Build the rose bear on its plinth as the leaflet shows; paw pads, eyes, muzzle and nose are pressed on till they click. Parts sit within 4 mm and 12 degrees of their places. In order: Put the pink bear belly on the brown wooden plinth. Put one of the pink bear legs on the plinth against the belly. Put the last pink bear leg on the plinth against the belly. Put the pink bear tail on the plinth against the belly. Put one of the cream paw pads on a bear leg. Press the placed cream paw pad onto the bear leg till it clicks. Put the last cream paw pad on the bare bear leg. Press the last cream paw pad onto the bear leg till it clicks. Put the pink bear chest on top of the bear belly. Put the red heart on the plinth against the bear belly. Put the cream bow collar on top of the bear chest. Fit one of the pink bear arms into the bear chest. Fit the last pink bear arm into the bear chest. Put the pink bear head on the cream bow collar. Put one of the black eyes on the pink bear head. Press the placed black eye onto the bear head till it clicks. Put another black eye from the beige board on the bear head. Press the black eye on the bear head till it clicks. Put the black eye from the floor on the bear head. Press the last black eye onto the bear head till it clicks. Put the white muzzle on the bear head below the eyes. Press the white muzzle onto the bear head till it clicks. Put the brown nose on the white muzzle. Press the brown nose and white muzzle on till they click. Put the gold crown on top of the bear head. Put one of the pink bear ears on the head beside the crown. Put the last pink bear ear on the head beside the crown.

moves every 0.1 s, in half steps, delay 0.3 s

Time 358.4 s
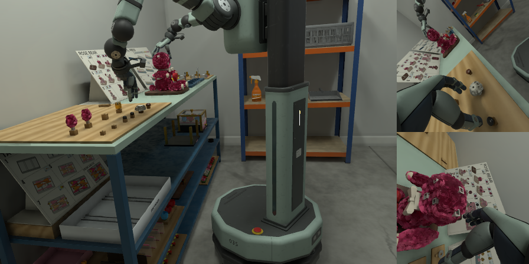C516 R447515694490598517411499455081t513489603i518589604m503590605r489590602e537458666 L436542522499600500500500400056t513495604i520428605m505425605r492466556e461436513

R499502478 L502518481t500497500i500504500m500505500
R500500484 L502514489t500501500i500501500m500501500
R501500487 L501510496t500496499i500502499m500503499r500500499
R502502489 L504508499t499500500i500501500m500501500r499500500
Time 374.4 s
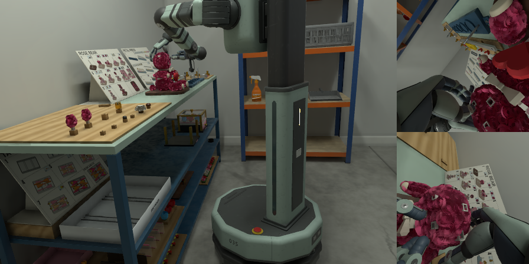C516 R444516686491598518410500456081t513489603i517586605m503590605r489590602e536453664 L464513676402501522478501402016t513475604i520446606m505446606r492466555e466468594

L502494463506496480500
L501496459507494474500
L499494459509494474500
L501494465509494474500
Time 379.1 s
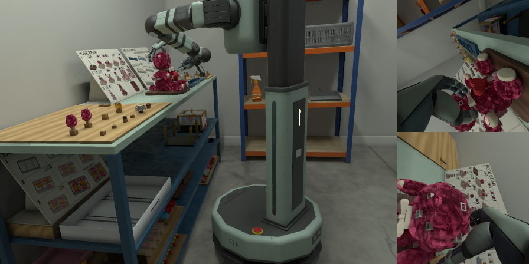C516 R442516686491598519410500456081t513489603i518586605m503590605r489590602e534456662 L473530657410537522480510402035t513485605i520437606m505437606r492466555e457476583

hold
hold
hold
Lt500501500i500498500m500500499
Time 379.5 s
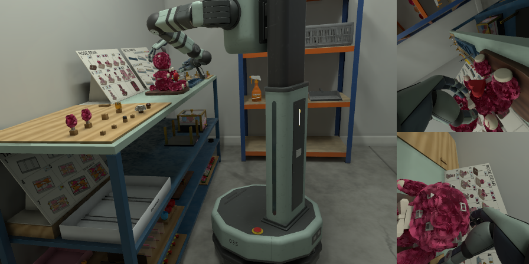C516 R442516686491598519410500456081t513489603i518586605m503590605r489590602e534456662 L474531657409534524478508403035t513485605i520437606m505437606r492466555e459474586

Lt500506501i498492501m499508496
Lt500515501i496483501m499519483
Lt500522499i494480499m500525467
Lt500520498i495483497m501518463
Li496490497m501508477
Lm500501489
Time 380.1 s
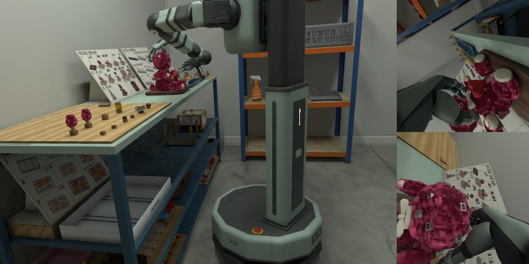C516 R442516686491598519410500456081t513489603i518586605m503590605r489590602e534456662 L474531657409534524478508403041t513490605i519428607m504445600r492466555e459474586

Lm500500496
Lt500501500
hold
Lt501500500i502500500m500501500r500500502
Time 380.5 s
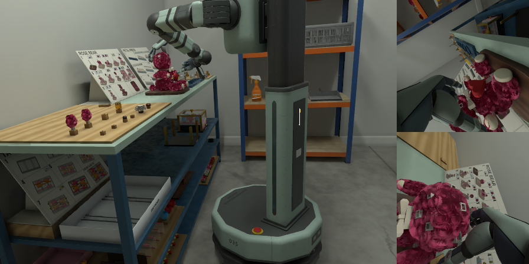C516 R442516686491598519410500456081t513489603i518586605m503590605r489590602e534456662 L474531657409534524478508403060t513510603i513411604m505463565r492466555e459474586

Lt501497501i502504501m500499502
Lm500499502r499500502
Li502504501m499499502r499500502
Lt501497501i502504501m499499502
Lt501497501i502504501r499500502
Li502504501m500499502r499500502
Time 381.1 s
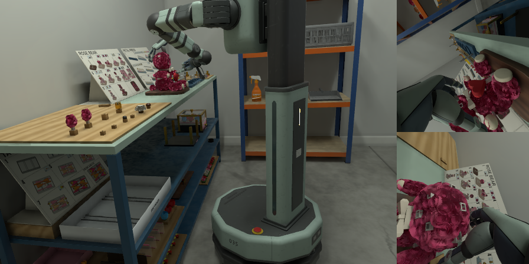C516 R442516686491598519410500456081t513489603i518586605m503590605r489590602e534456662 L474531657409534524478508403056t513508604i515415605m505463565r491467558e459474586

Lt500499500i502504501m500499502
Li501504501m500499502r500500502
Li501504501m500499502
Lt500497500i500504500m500499502r500499502
Lt501496501i500504501m500499502r500499502
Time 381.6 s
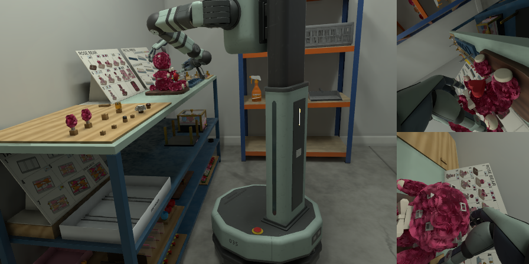C516 R442516686491598519410500456081t513489603i518586605m503590605r489590602e534456662 L474531657409534524478508403052t514505605i518420606m504461567r490467560e459474586

Lt501495501i500503500m500499502
L502502502498500502500t501491500i500504500m500498504r500499504
L506506507499500506500t501493500i500502500m500498504r500498504
L509510514502500510500t501494500i500502500m500498504r500498504
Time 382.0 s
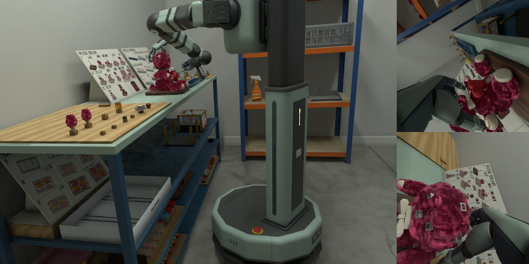C516 R442516686491598519410500456081t513489603i518586605m503590605r489590602e534456662 L474531657409534524478508403047t515502605i518425607m504460570r490466562e459474586

L513512520503500514500t501494500i500502500m500497504r500498504
L513518522501500516500t501494500m500497504r500498504
L513522520500500516500t500494499m500497504r500498504
L510518518501500514500t500495499i499501499m500497504r500498504
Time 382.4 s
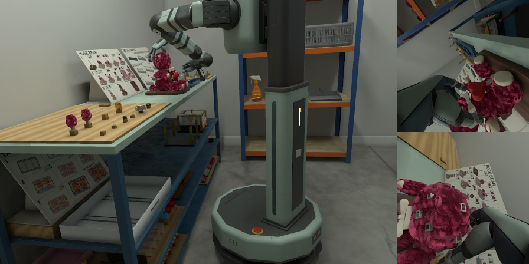C516 R442516686491598519410500456081t513489603i518586605m503590605r489590602e534456662 L475533659407528524478507403039t516494606i518428607m504458574r490464567e461474589

L509512514503502512500m500497504r500497504
L506506509502502508500i500502500m500496504r500497504
L505504505501500506500i500503500m500496504r500497504
L504504501m500496504r500497504
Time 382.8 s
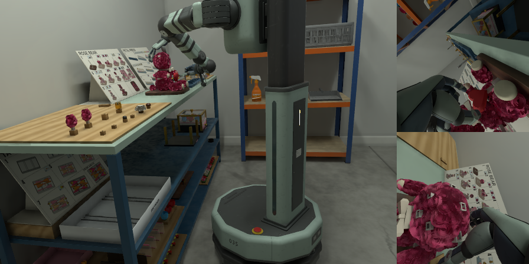C516 R442516686491598519410500456081t513489603i518586605m503590605r489590602e534456662 L477537664404517524477505403032t516487605i518430606m504454579r490462572e469476597

L502500500m500496503r500497504
Lm500496503r500496504
Li500501499m500495503r500496504
Lm500495503r500496503
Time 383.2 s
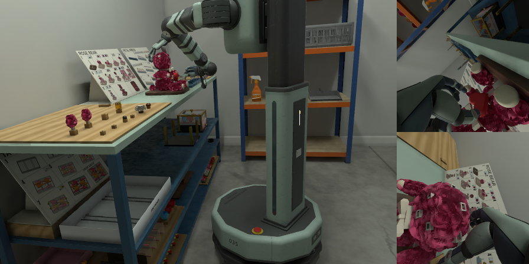C516 R442516686491598519410500456081t513489603i518586605m503590605r489590602e534456662 L477538665404513524476505403032t516486605i518433606m504450584r490458577e472477600

Li500501499m500495503r500496503
Lm500495503r500496503
L500498498m500495503r500496503
Lm500495502r500495503
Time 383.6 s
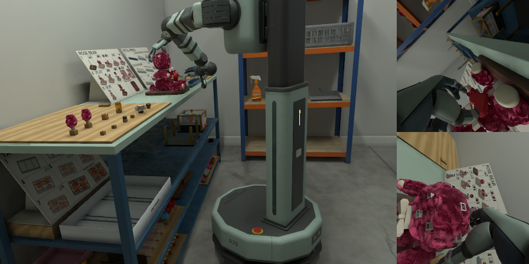C516 R442516686491598519410500456081t513489603i518586605m503590605r489590602e534456662 L477538666404514524476505403034t516486605i518434605m504444588r490453581e472477600

Lm500495502r500495503
Lm500494502r500495503
Lm500494502r500495503
Lm500494502r499495502
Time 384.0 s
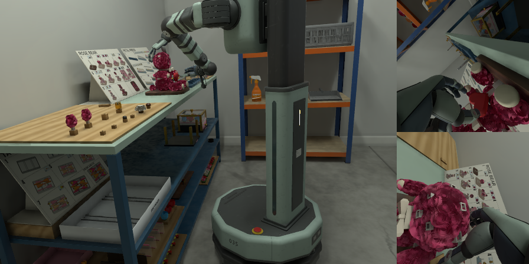C516 R442516686491598519410500456081t513489603i518586605m503590605r489590602e534456662 L477538665404514524476505403037t516486605i518435605m504438591r490448585e472477599

L498502500m500494501r499495502
L497506503498500502500m500494501r499495502
L493510504m500494501r500494502
L491514506498500502500m500494501r500494502
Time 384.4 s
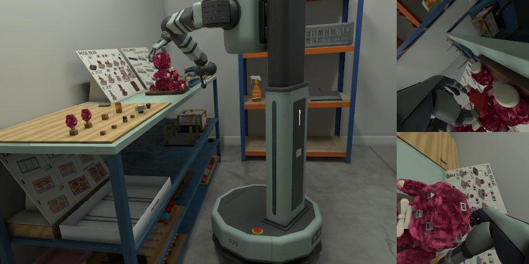C516 R442516686491598519410500456081t513489603i518586605m503590605r489590602e534456662 L477538666404514524476505403041t516486605i518435605m504431594r490442588e472477599

L489514506m500494501r500494501
L489512506m500494500r500494501
L493508504m500494500r500494501
L496504501498500502500m500493500r500494501
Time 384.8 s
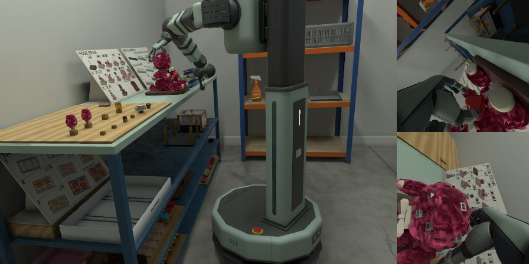C516 R442516686491598519410500456081t513489603i518586605m503590605r489590602e534456662 L475541667404512524476504403045t516486605i518435605m504424595r489435591e473478600

Lm500493500r499494501
L502500498m500493500r499494500
L502500498m500493499r499494500
Lm500494499r500494500
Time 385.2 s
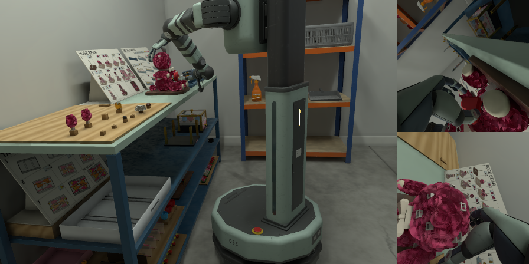C516 R442516686491598519410500456081t513489603i518586605m503590605r489590602e534456662 L473542668404511524476503403049t516486605i518435605m504416595r489428592e474479601

Lm500496500r500494500
L500498498m500497500r500494499
L498498498m500498501r500493499
L496498501m500498501r499493499
